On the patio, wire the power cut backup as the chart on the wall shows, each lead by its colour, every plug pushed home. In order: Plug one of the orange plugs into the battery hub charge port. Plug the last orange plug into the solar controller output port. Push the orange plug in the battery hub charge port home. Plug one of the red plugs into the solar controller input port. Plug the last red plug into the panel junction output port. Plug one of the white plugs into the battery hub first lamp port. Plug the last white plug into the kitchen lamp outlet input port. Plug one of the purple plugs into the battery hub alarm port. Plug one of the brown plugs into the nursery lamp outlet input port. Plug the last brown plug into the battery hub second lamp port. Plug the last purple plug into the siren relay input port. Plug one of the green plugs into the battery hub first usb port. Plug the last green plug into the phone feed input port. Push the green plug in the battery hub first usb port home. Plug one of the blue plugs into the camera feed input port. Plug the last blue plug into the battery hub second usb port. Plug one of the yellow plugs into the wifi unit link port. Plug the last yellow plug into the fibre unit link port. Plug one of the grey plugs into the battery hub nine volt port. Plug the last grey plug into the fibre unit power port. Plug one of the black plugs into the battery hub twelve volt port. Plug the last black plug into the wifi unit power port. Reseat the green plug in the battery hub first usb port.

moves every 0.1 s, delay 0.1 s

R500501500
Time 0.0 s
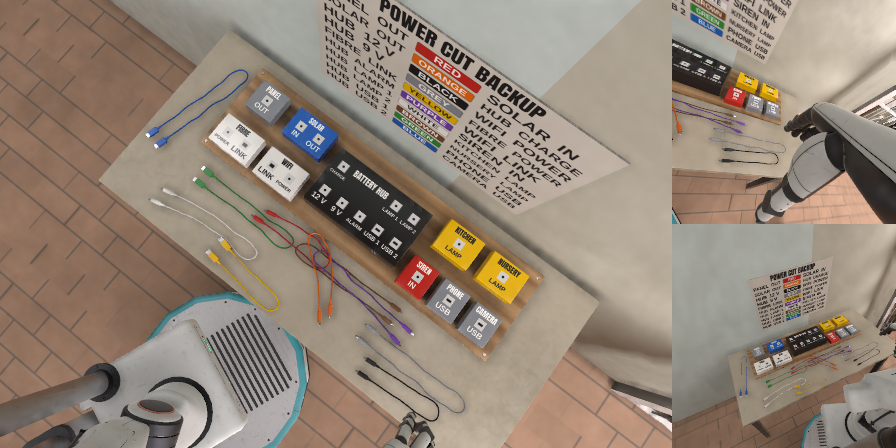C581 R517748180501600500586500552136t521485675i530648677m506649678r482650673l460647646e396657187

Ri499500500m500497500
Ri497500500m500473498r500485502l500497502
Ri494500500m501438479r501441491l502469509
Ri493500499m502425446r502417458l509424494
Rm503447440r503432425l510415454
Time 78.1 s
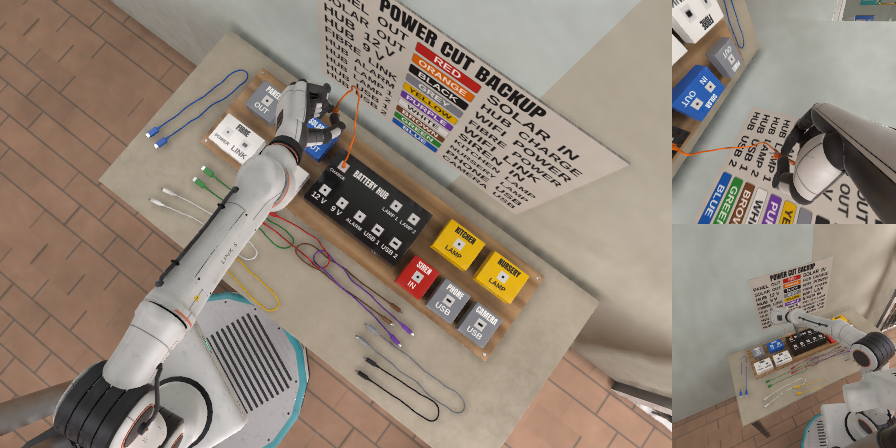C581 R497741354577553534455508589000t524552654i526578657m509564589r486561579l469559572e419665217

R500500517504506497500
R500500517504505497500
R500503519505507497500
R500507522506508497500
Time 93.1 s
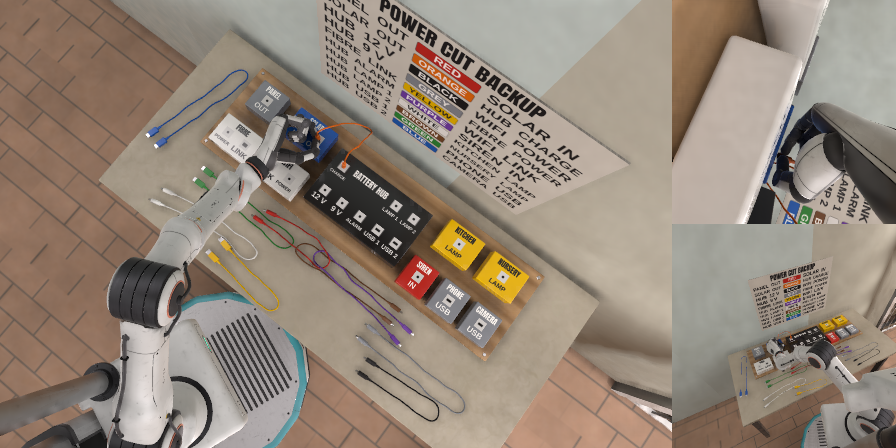C581 R485802359593534516484499599000t525554655i526579657m509564589r485561580l469559572e418694256

hold
hold
R500500499
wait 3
Rt501513493i503486493
Rt500505497i501495497
Rt500499500i499500500l500500501
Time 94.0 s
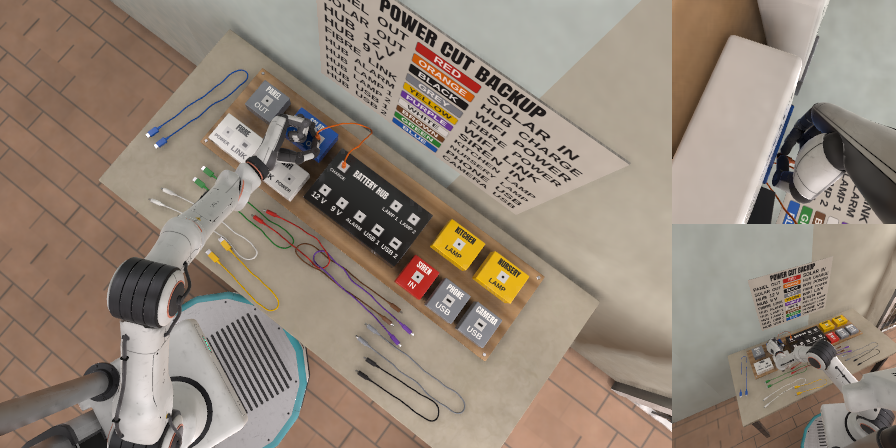C581 R485802359593534516484499599000t525554655i527578657m509564589r485561580l469559572e418694256

Rt500498500i499501500l500500501
Rt500498500i500502500l501500500
Rt500497500i500503500l501500499
Rt500495500i499506500m500500502r500499501l501499501
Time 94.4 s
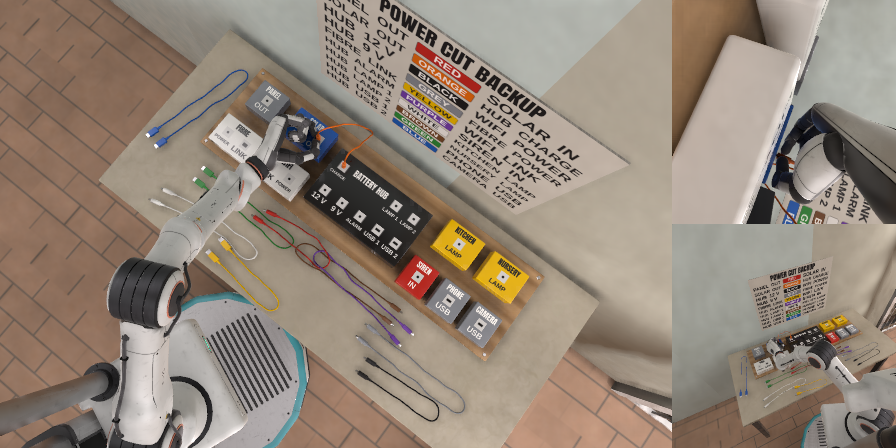C581 R485802359593534516484499599000t525551655i526580657m509564589r485561580l469559572e418694256

Rt500492500i499509500m500499508r500499502l501498505
Rt499495499i499507499m500499508r500497509l500498504
Rm499500509r500499506l501498507
Rm499500508r500499503l501499505
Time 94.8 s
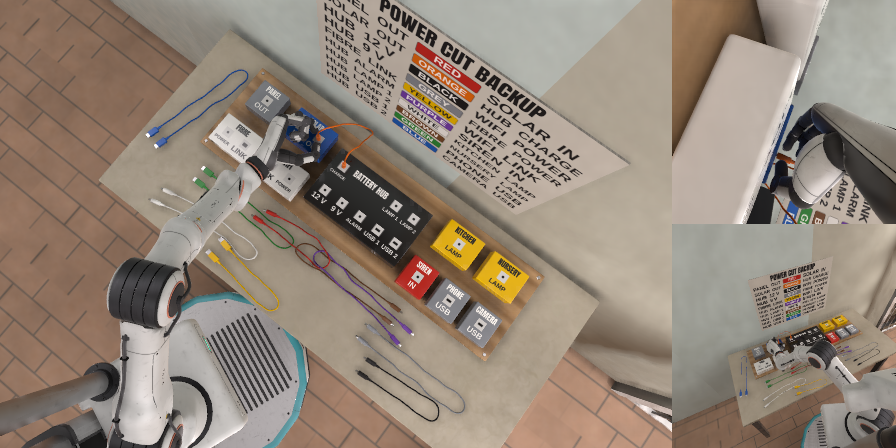C581 R485802359593534516484499599010t525544655i525589657m509562597r485558586l469557577e418694256

Rm500500503r500500503l501500504
Ri500499500m500500503l501500502
Rm500500503r500500503l500500503
Rr500500503l500500502
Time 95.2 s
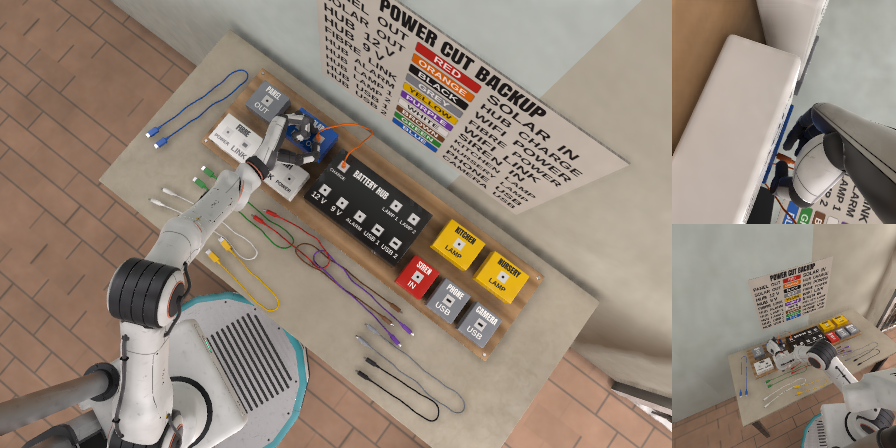C581 R485802359593534516484499599010t524544654i525590657m509562603r485558590l470556582e418694256

Rm500500502r500500503l500500502
Rl501499501
Rr500499502
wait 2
R501499499t500504500i500495500
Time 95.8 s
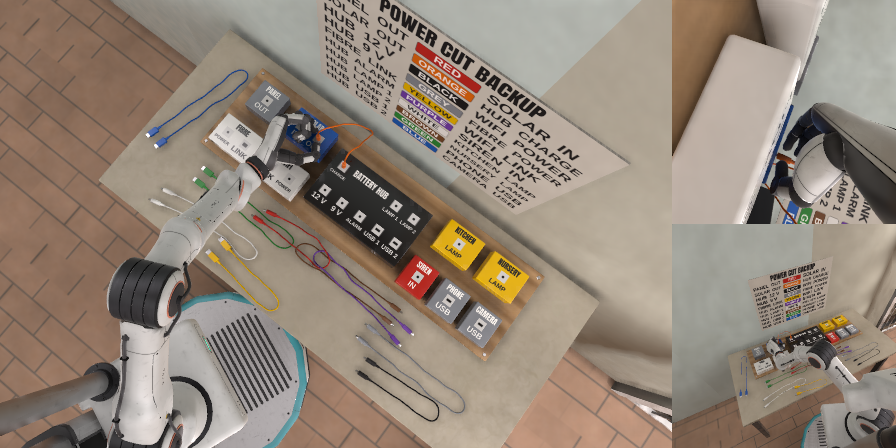C581 R485802359593534516484499599010t524544654i525589657m509562605r486557594l470555585e418694256

R502498499
R502498499t500504501i501495500
R502498499i501494500
R503498499t500502500
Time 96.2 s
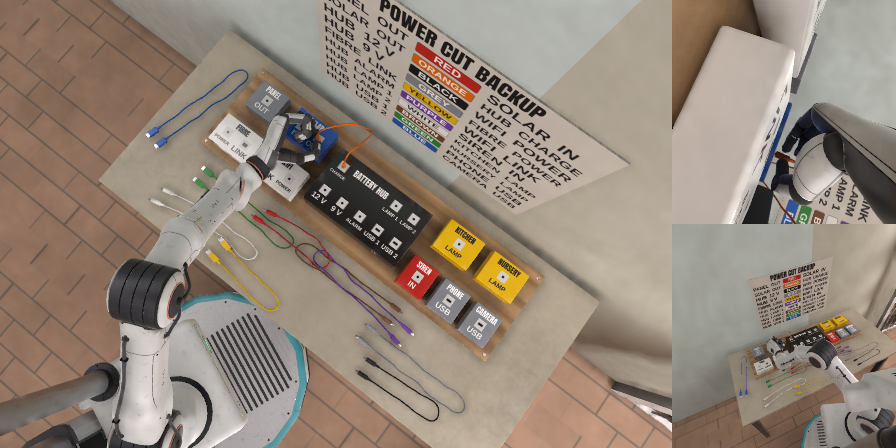C581 R486801359593534516484499599003t524549655i525584657m509562605r486557594l470555585e419694255

R503498500t500503500i500494500
Rt500504500i500499500
Rt500499500
Rt500503498i501495497m500500499r500500499l500500499
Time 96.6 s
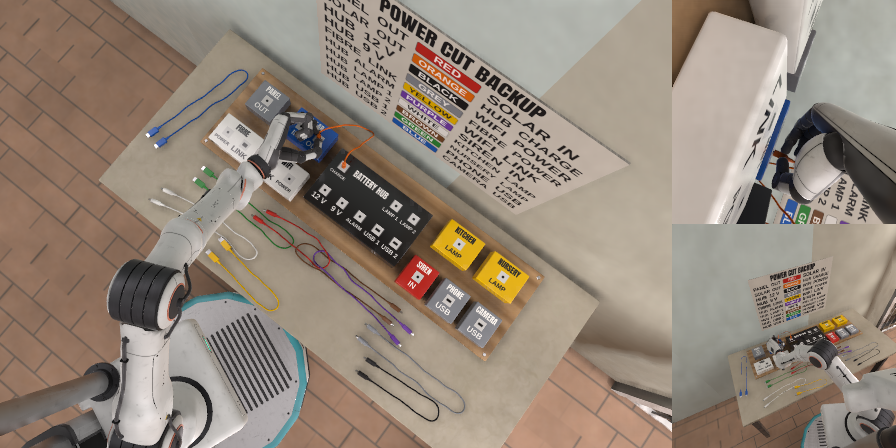C581 R487800360593534516484499599000t524551655i526581658m509562605r486557594l470555585e419693255

R500500499t501507496i502490495m500500495r500500496l501501496
Rt501511494i502488493
Ri502489494m500500495r500500496l501501496
Rt501511495i502489494m500500496r500500496l501501496
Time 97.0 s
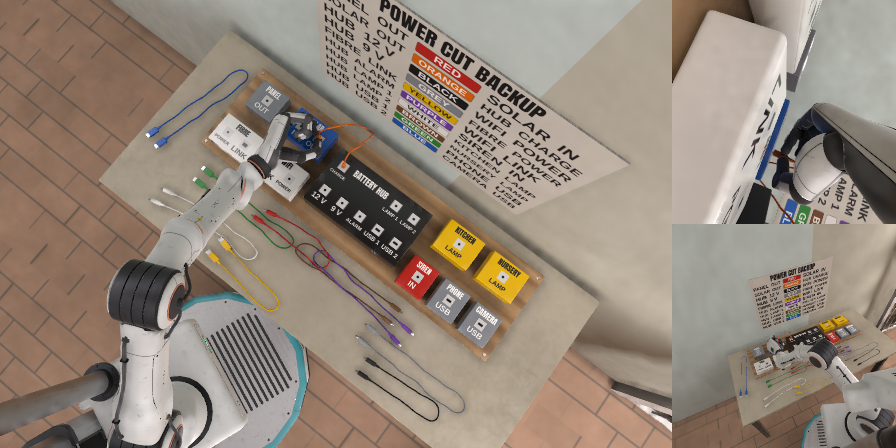C581 R487800360593534516484499599000t525552654i526578656m509562600r486557590l470556581e419693255

Ri502489495m500500496r500501496
Rm500500496r500501496l500501497
Rm500500496r500501496l500501497
Rm500500496r500501496l500501497
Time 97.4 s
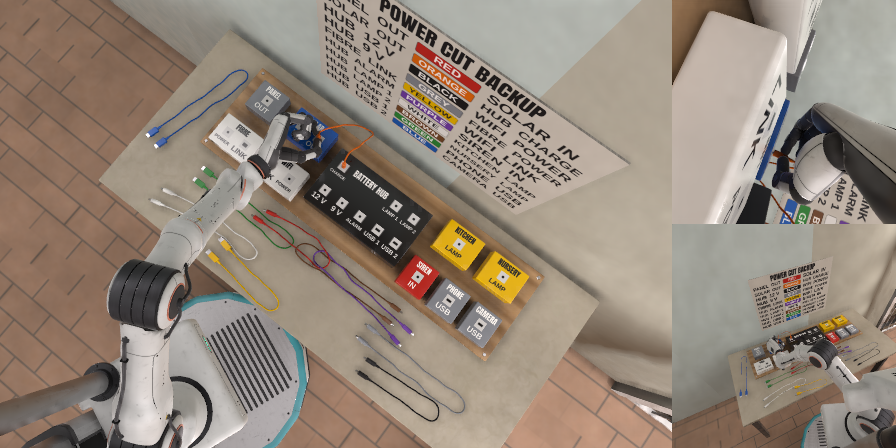C581 R487800360593534516484499599000t525552654i526578656m509562595r486558585l470557576e419693255

Rm500500496r500501496l500501497
R500501499
R500503499m500501497r500502498l500501498
R500505499
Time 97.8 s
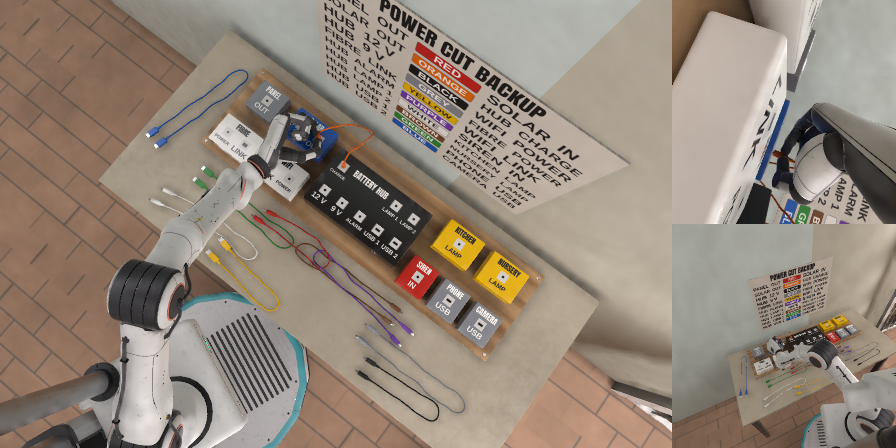C581 R487800360593534516484499599000t525552654i526578656m509562591r486558581l469559573e419693255

R500507498
R500508498500500500500m500501500r499502499
hold
hold
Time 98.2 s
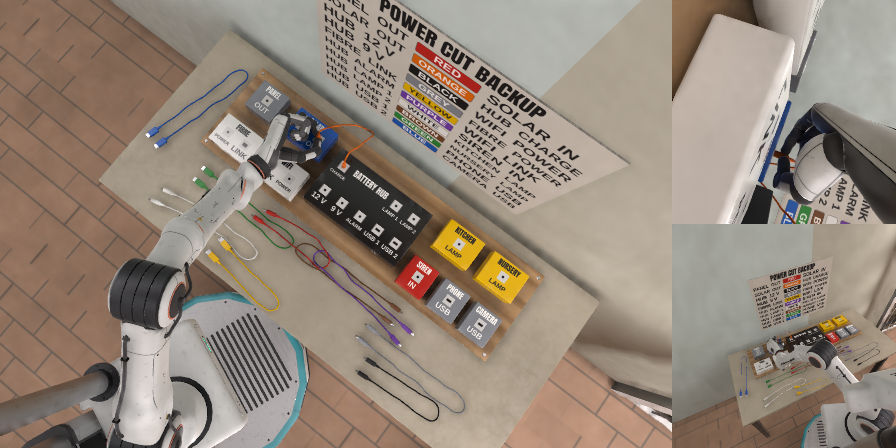C581 R487801360593534516484499599000t523553654i526578657m509564589r486561580l469559572e419694256

R501506498
hold
R501507497
hold
hold
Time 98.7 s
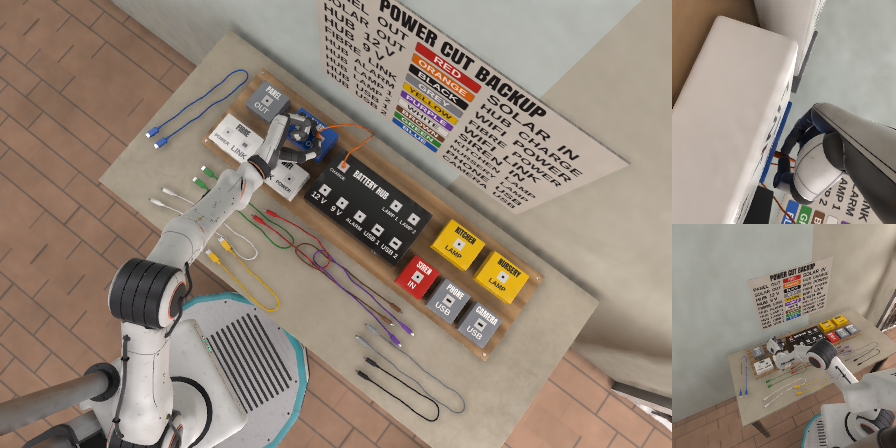C581 R487801360593534516484498599000t523553653i526578657m509564589r486561579l469559572e419694256

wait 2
R500501499500500500500t502505498i501494497
Rt501500500i500499500
Rt500499500i500501500
Rt500499500i500502500
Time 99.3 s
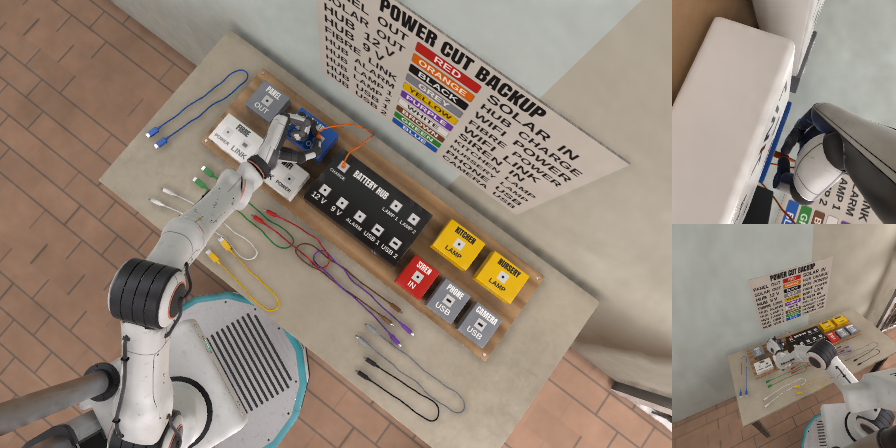C581 R486801360593534516484498599000t523551654i526579657m509564589r486561579l469559572e419694256

R501501499t500498500i500502500
Rt500497500i500502500
Rt500491502i498510500m500498506r500497504l501498505
Rt501494500i499510499m500499508r500496505l500498505
Rt501497500i499506500m500500508r500498508l501497508
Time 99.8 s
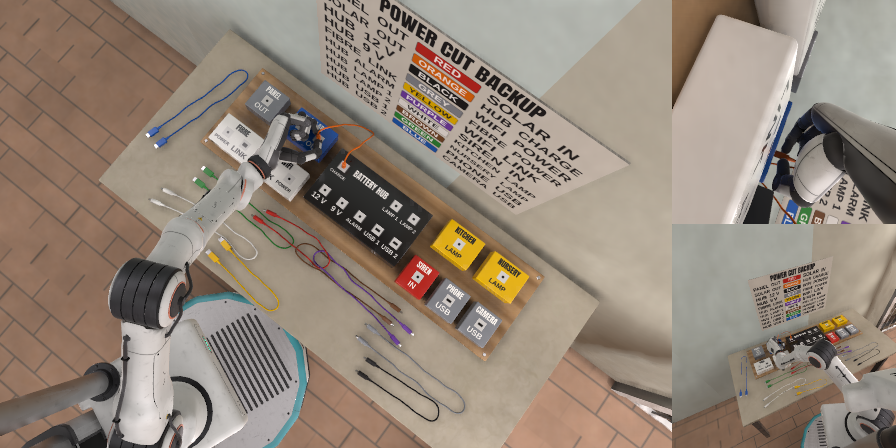C581 R487801360593534516484499599005t523547654i525584657m509563591r486560581l469559573e419694256

Rm499500509r500499505l500499505
R500502499i500499500m499499507l500500504
R499503498m500500503r500500503l500500502
R498502497m500500503r500500503l501500502
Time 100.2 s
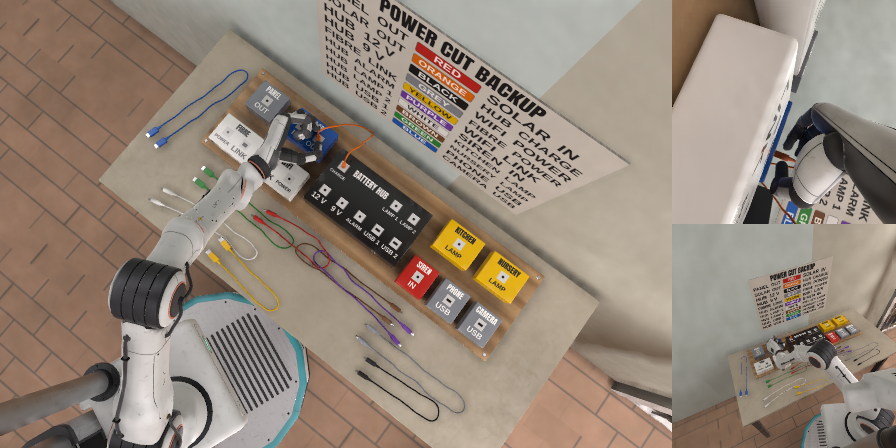C581 R487801360593534516484499599011t524544654i525590657m509562602r486557588l469556581e419694256

R497500498r500500503l501500502
R495498498r500500503l501500502
R493499498r500500503l500499502
R490498498l500499501
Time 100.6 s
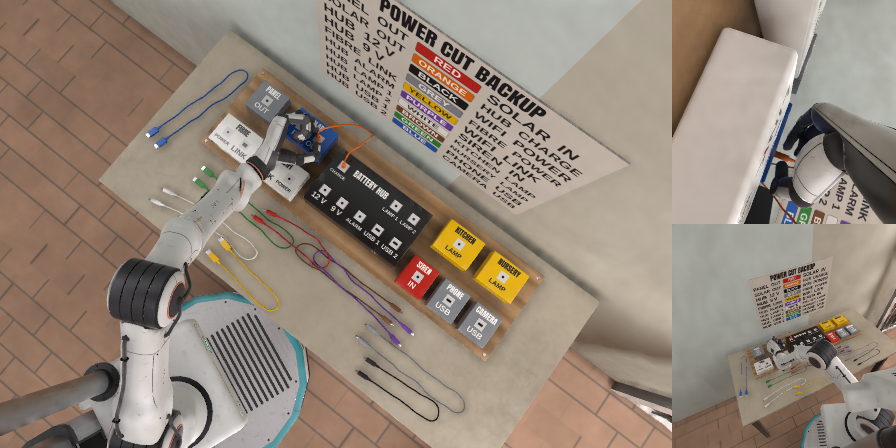C581 R485801359593534516484499599011t524544654i525590657m509562605r486557592l470556584e418694255

R488496498
R487493497
R487492496
R490493497
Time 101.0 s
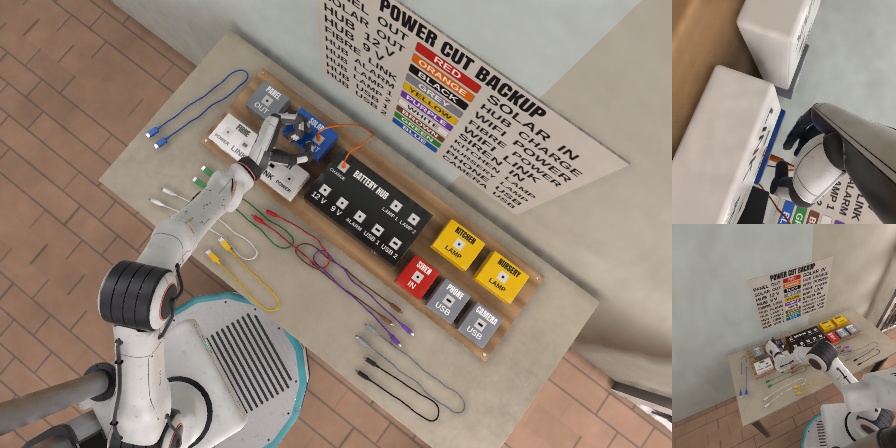C581 R480799358593534516483499599011t524544654i525590657m509562605r486557594l469555585e416691254

hold
hold
hold
R501498498499501500500
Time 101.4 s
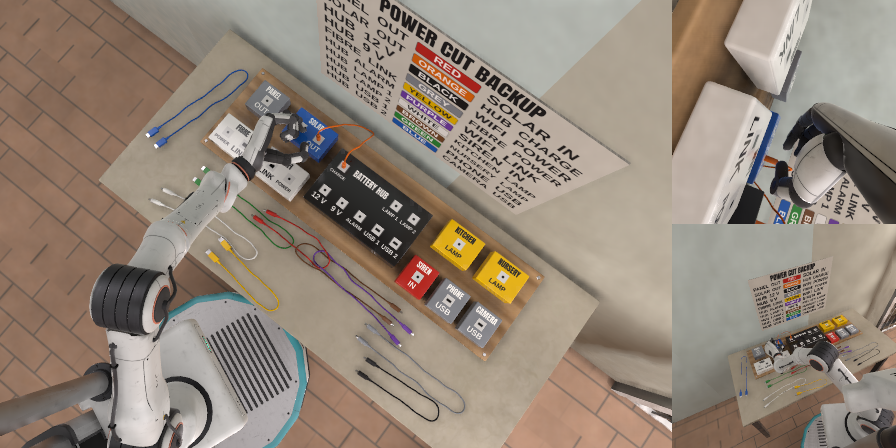C581 R478797358593534516484499599011t524544654i525590657m509562605r486557594l469555585e414690253

R502496496
R504492493499502502500
R506489490499504503500
R508486489499505503500
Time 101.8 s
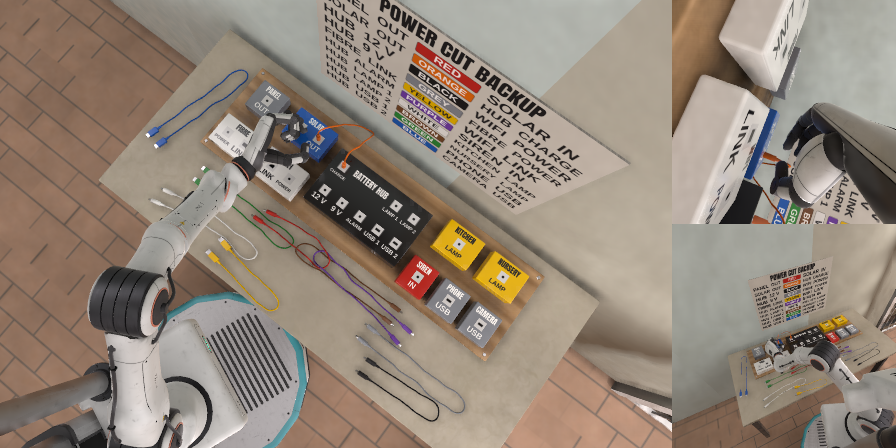C581 R479796356593535514485500599011t524544654i525590657m509562605r486557594l470555585e414688252

R508489487498504503500
R511492485498503503500
R513496484499503502500
R515500484
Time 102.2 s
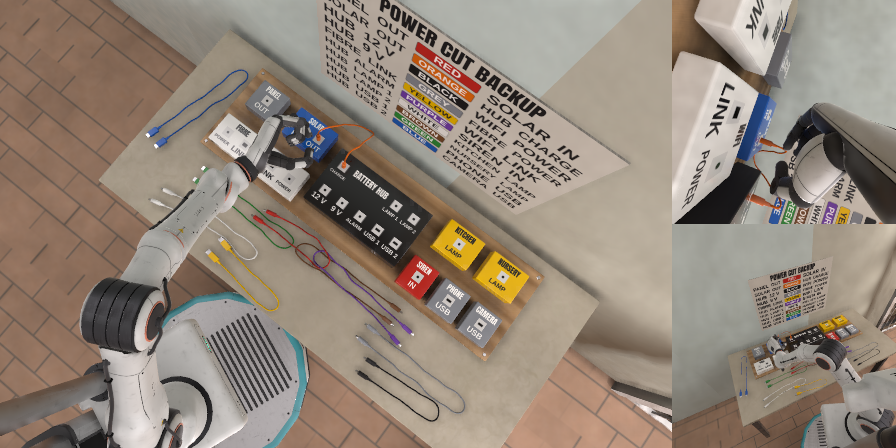C581 R482790351592539508491502600011t524544654i525590657m509562605r486557594l470555585e415683247

R515504483
R516505482
R517506482
R517506485
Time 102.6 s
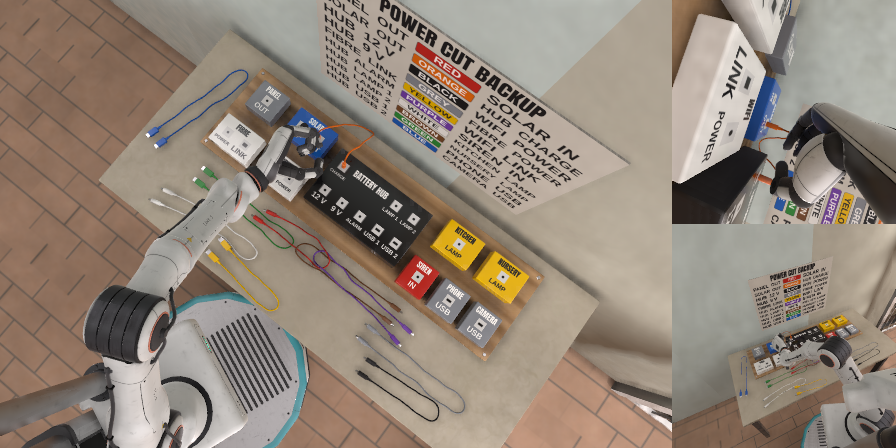C581 R489791344591540506492502600011t524544654i525590657m509562605r486557594l470555585e418681244

R517506488
R517506492
R516505496
R512504498
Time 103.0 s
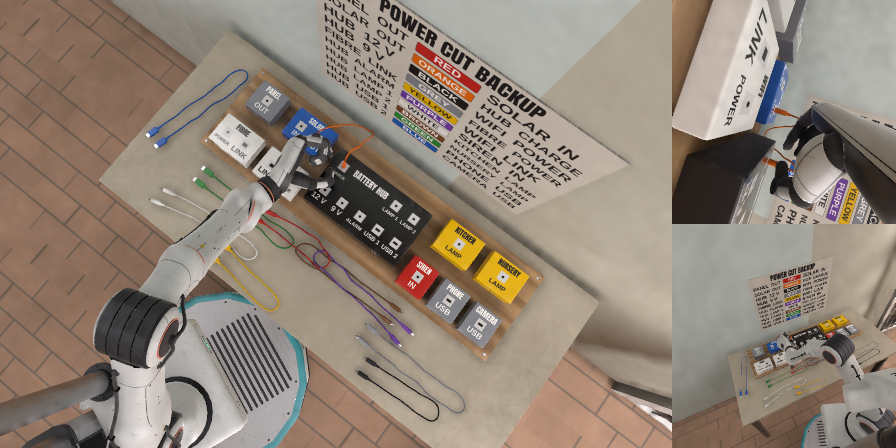C581 R496793339591540506492502600011t524544654i525590657m509562605r486557594l470555585e422681243

R506502499
R502501499
hold
hold
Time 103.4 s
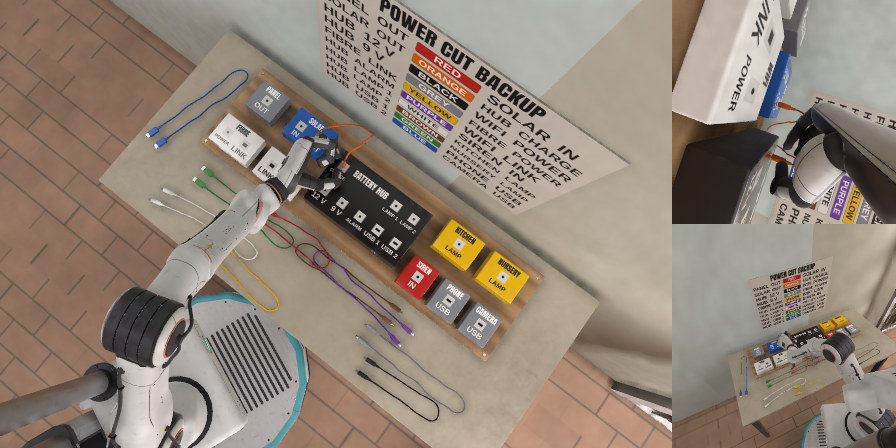C581 R500794339591540506492502600011t524544654i525590657m509562605r486557594l470555585e424682243

R503501499
R506501499
R508501499
R507501499
R505501500
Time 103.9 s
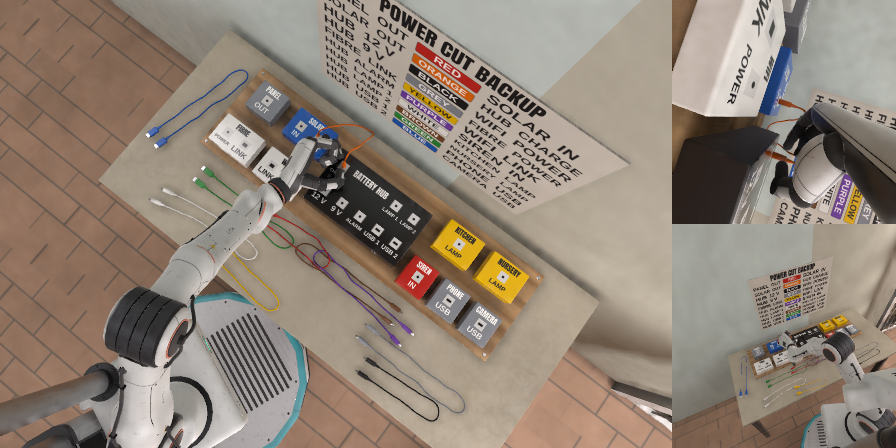C581 R502794338591540506493502600011t524544654i525590657m509562605r486557594l470555585e425682243

R504501500
hold
R501501499
hold
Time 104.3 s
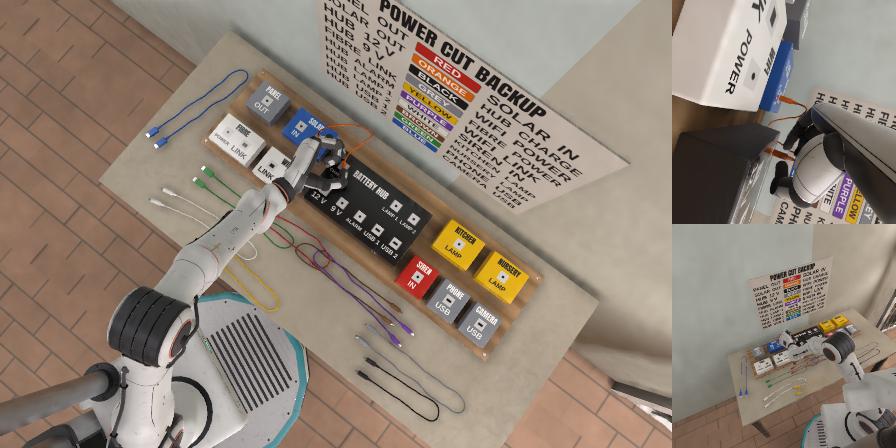C581 R504794339591540506492502600011t524544654i525590657m509562605r486557594l470555585e426682243

hold
Rt500505500i500495500
hold
Ri500495500
Rt500502500i501495500
Rt500502500i501495500
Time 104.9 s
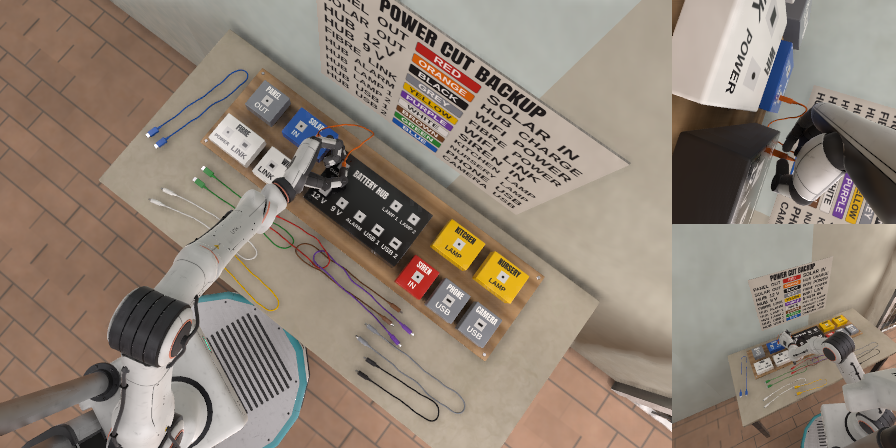C581 R504794339591540506492502600004t524548654i525586657m509562605r486557594l470555585e426682243

Rt500502500i501494499
Rt500503500i500494499
Rt500504500i500499500
Rt501503498i501497498m500500499r500500499l501500499
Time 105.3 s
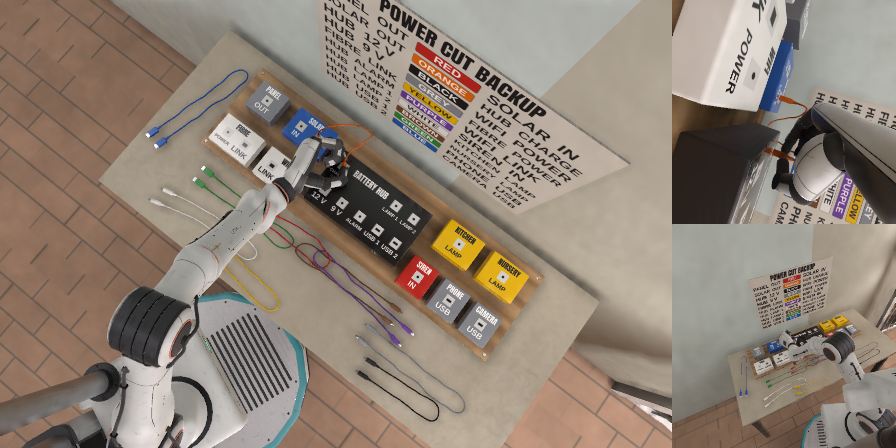C581 R504794339591540506492502600000t524550655i526580657m509562605r486557594l470555585e426682243

Rt501507496i501492495m500500496r500500496l501501496
Rt502510494i502488493m500500495
Rm500500495r500500496l501501496
Rt501510496i502489495m500500495r500500496l501501497
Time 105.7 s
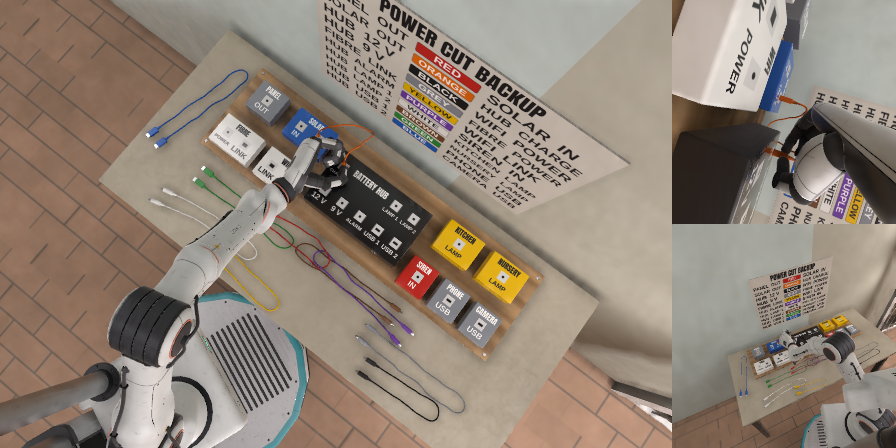C581 R504794339591540506492502600000t525552654i526579656m509562601r486557591l470556581e426682243

Rm500500496r500501496l500501497
Rm500500496r500501496l500501497
Rm500500496r500501496l500501497
Rm500500496r500501496l500501497
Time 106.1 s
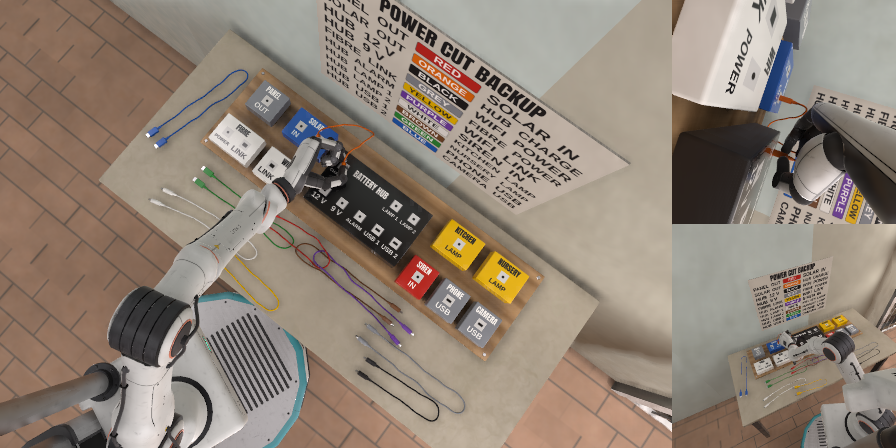C581 R504794339591540506492502600000t525552654i526579656m509562596r486558586l470558577e426682243

R500502499m500500496r500501496l500501497
R500504499
R500506499m500502498r499502498l500501498
R500507499
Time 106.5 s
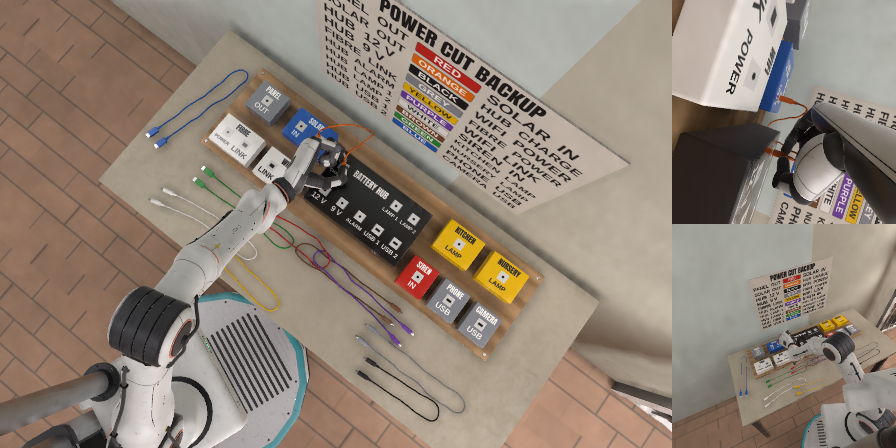C581 R504794339591540506492501600000t524552654i526579656m509562591r486559581l469559573e426683243

R500507498
hold
hold
hold
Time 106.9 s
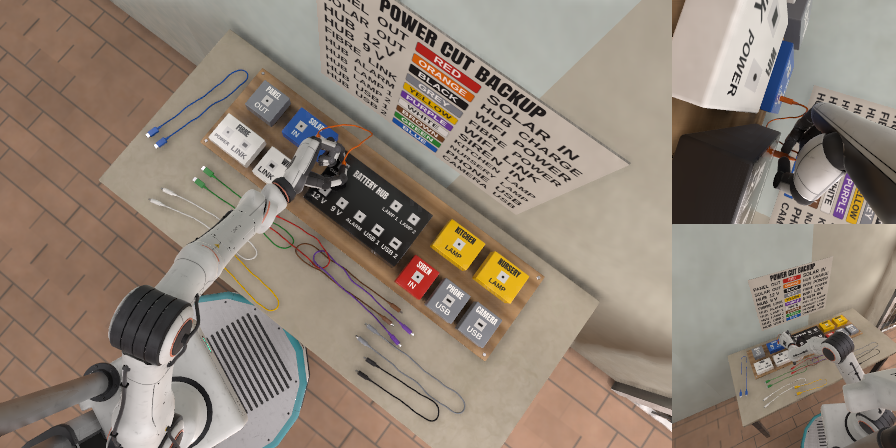C581 R504795339591540506492501600000t523552654i526579656m509564590r485560580l469560572e426683244

R500507498
hold
hold
R500506498
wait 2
R500501499500500500500t502505498i501494497
Rt499500500i500499500
Rt500499500i500501500
Rt500499500i500502500
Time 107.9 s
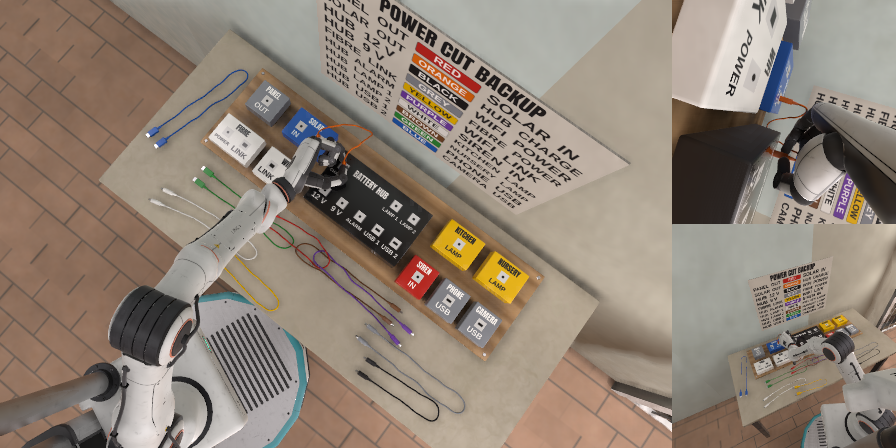C581 R504795339591540506492501600000t523551654i526579657m509564590r485560580l469560572e426683243

Rt500498500i500502500
Rt500497500i500502500
Rt501492501i499508499m500499506r500499502l501497503
R500500500t502495500m500498510r501495505l500498504
Ri499505500m500498511r500498509l501497508
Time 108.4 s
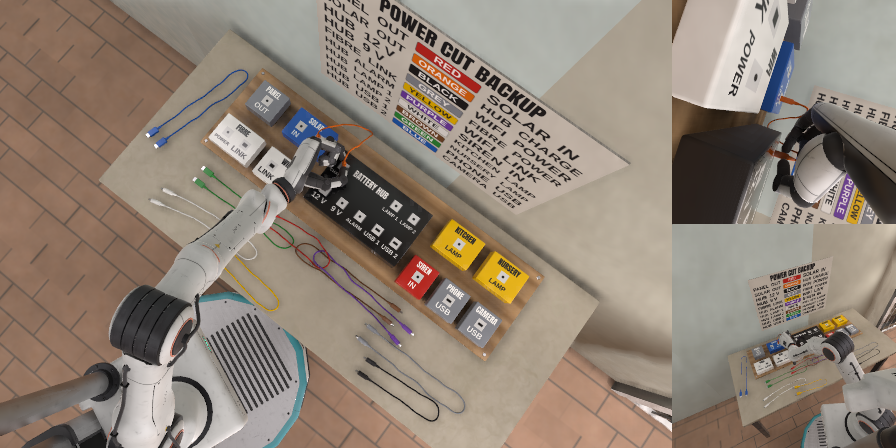C581 R504795339591540506492501600006t523547654i526584656m509563591r485560581l469559573e426683244

Rt501500500m500500508r500500506l500500505
R500502499m500500503r500499504l500499503
R499503498m500500503r500500503l500500502
R498502497499500500500r500500503l501500502
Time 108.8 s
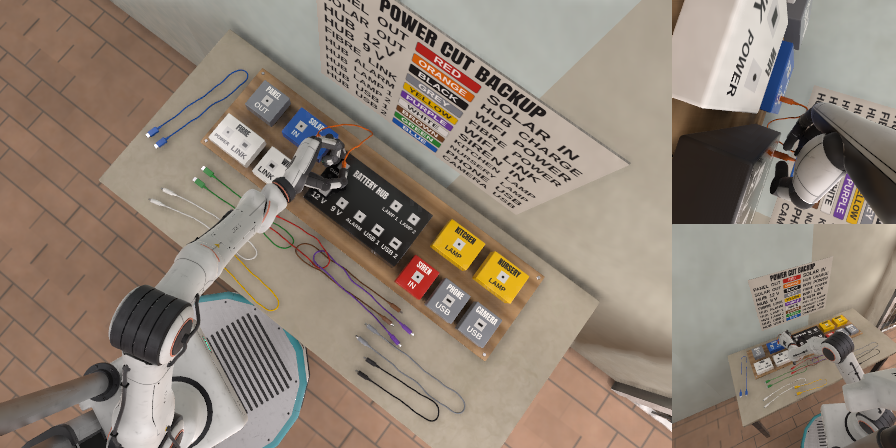C581 R504795339591540506492501600011t524544654i525590656m509562603r486557589l469557580e426683244

R496500498r500500503l501500502
R495498499r500500503l501500502
R493498499m500501501
R490497499l500499502
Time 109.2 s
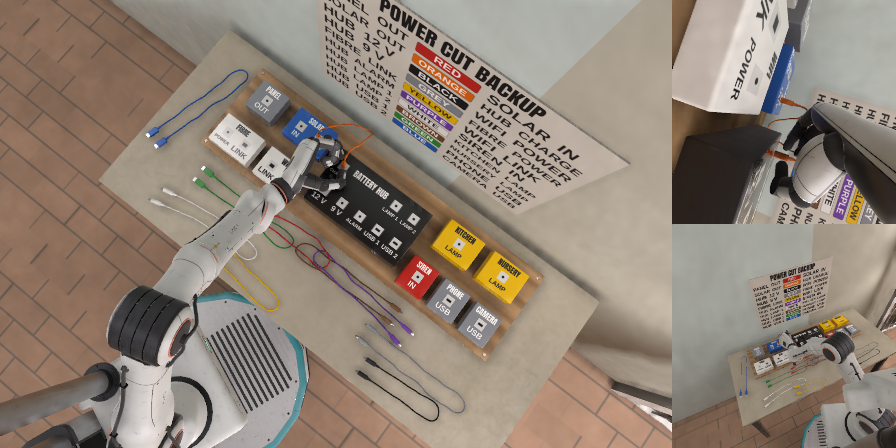C581 R503795338591540506492502600010t524544654i525590656m509561604r486557593l470556583e425682243

R488496499
R487493498
R487491498
R489492499
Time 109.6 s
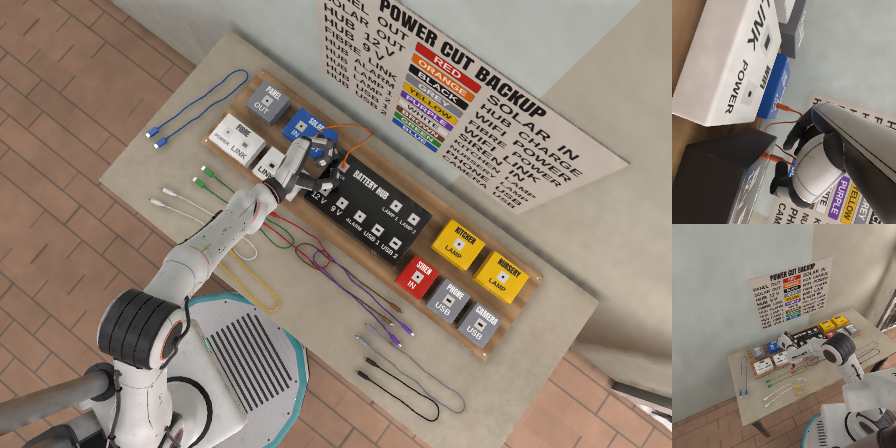C581 R498792338591540506492502600011t524544654i525590656m509562605r486557594l470555585e422680242

hold
hold
R501501499
hold
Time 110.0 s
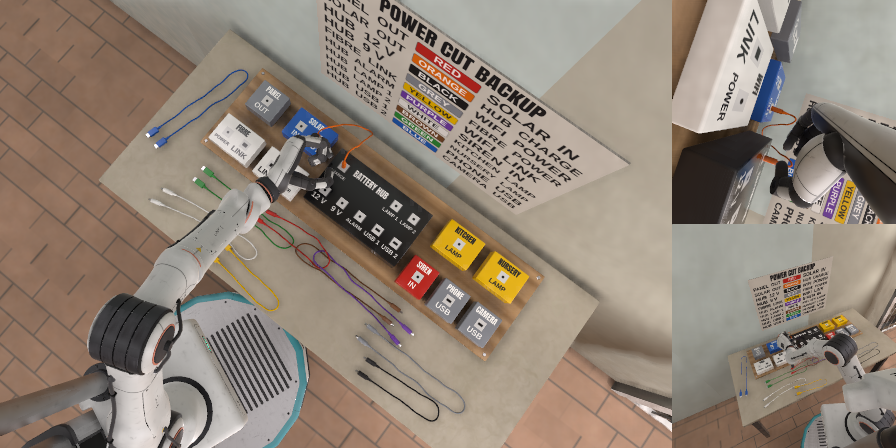C581 R495790338591540506492502600011t524544654i525590656m509562605r486557594l470555585e420679241

R498499499t500501500i500499500
R494496498501500502500t501504499i501496499m500500498r500500498l501501498
R489492496501501504500t500501500i500499500m499500500r500500499l501500500
R485487495501501505500t500504498i500496498m500500498r500500497l500500498
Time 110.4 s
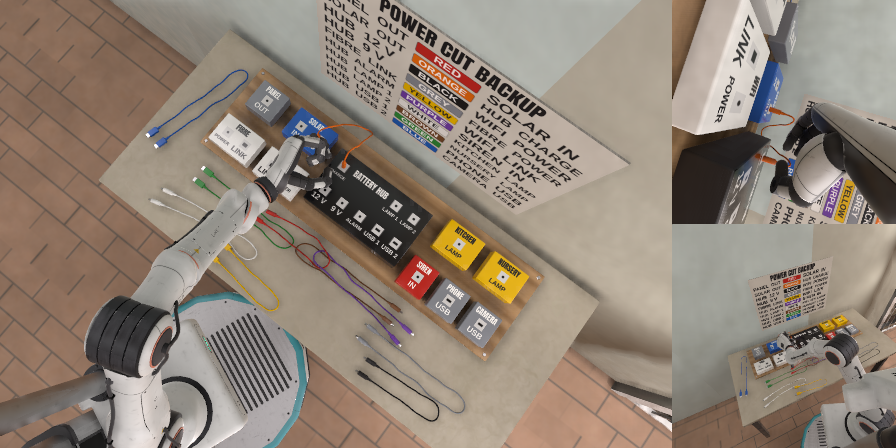C581 R493789337591542506493501600007t525546654i525587656m509562604r486557593l470556584e420678240

R480483493502501507500t500499501i500500501m500500501r500500501l500500501
R476478491503502510500l500500501
R475477491503502512500i500501501
R477483491502503513500
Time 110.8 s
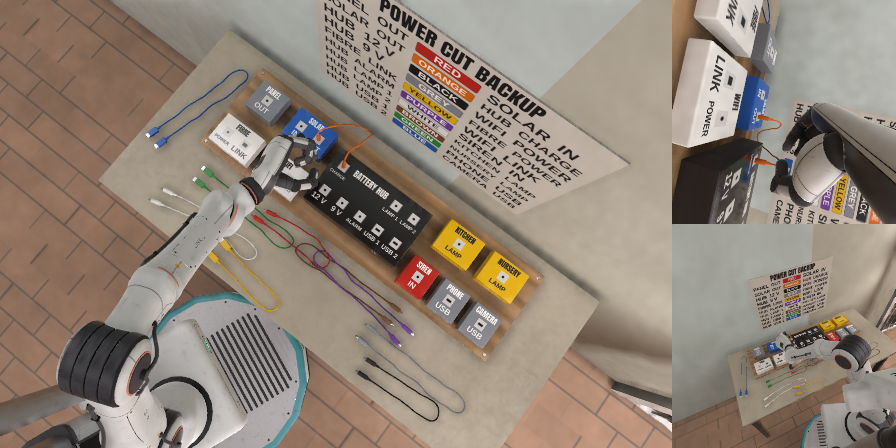C581 R484781335585552506494497600008t525546655i525587657m509562605r486557594l470555584e415671231

R480490491502504514500
R485496491502505515500
R487500491502505516500
R488503490503505517500
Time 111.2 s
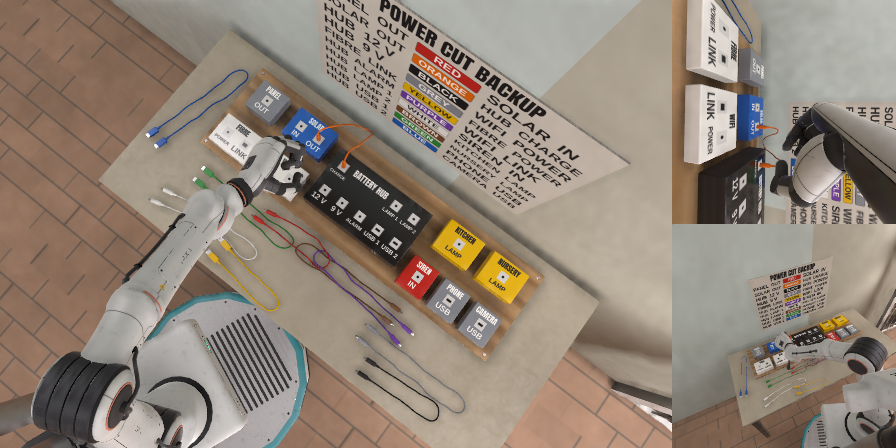C581 R475777331573569504501493600008t525545655i525588657m509562605r486557594l470555585e411665221

R488503489503505517500
R488503488503505518500
R489503489504505518500
R490503489505506517500
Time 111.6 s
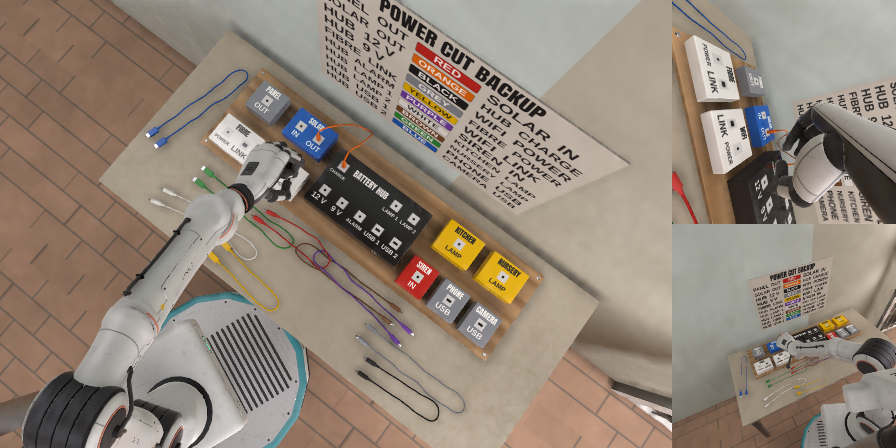C581 R469779326553585503511490599008t525545655i525588657m509562605r486557594l470555585e411662215

R489504488505506517500
R490503489504505515500
R490504490505505515500
R490505490506505516500
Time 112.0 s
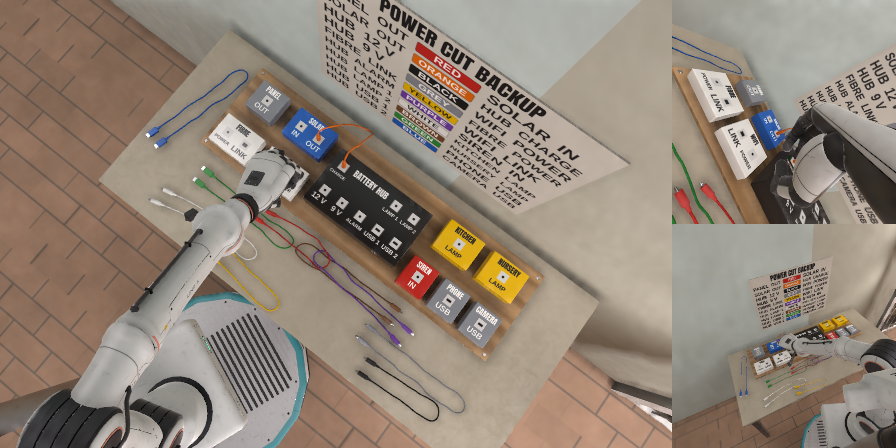C581 R463780322532595506522486597008t525545655i525588657m509562605r486557594l470555585e410660209

R491507490505505515500
R493507492503504512500
R493509492502503509500
R494509493502503508500
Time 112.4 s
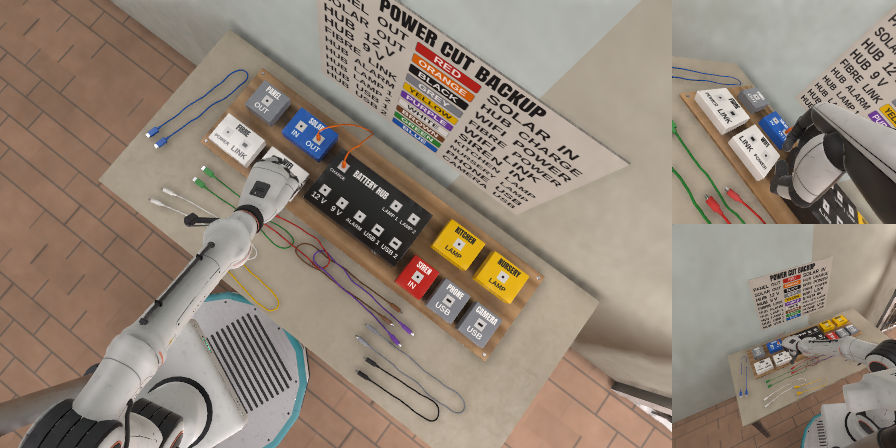C581 R458782319513599512531485594008t525545655i525588657m509562605r486557594l470555585e411660206

R494512492503504510500
R492518489504505512500
R490523487504507514500
R488526486503508516500
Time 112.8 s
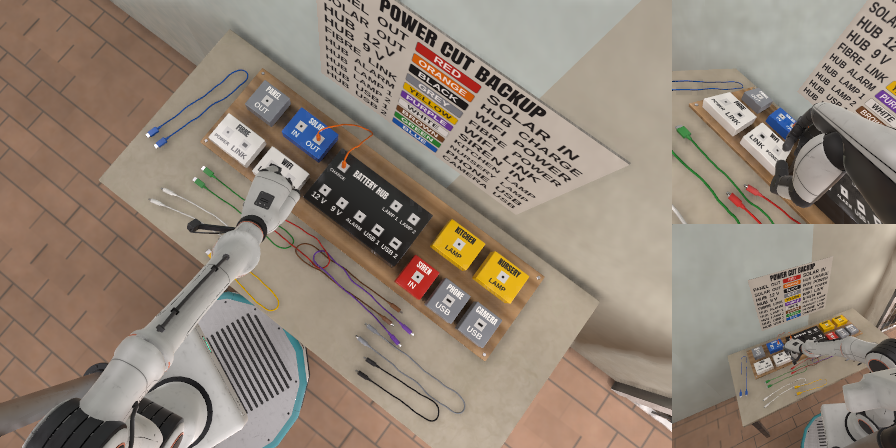C581 R454788315498599515539487591008t525545655i525588657m509562605r486557594l470555585e412660206

R487528485503508516500
R487528485503509515500
R487527485503509514500
R489524488502508512500
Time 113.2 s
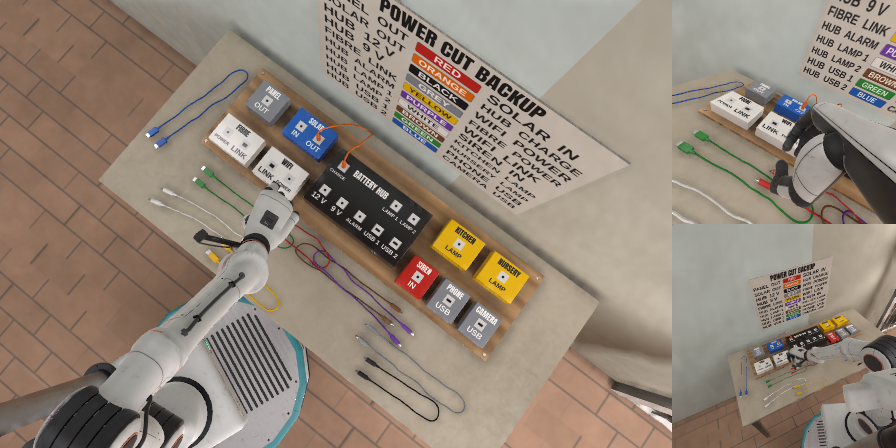C581 R447799309478595522553493584008t525545655i525588657m509562605r486557594l470555585e415661210

R491519490502506510500
R494513493501504506500
R497508495501502504500
hold
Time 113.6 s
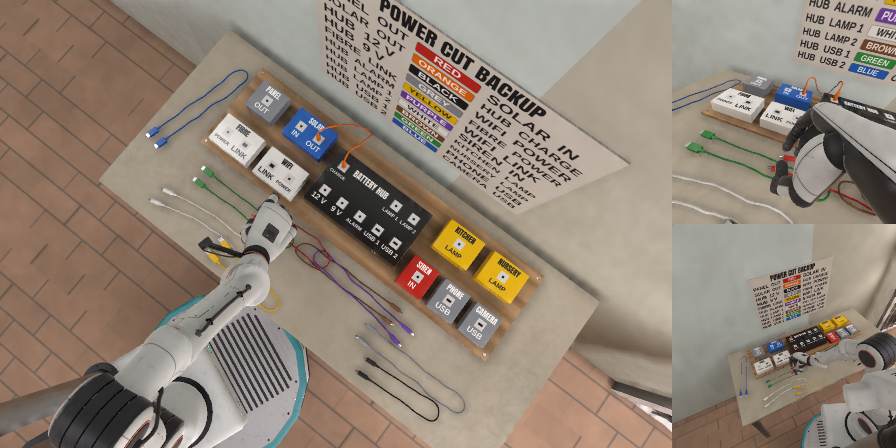C581 R444805306468591526561499580008t525545655i525588657m509562605r486557594l470555585e419663213

R500502499
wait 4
R500502500
hold
hold
